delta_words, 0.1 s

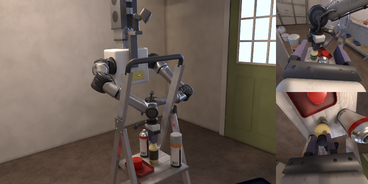R 61 588 1248, 0 100 0, -41 0 91, 27. L 49 466 1387, -9 4 -100, -100 0 9, 78. Base. Camera 1465, -1 23 97, 100 4 0

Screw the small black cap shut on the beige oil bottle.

R down 5 close 27 L right 0
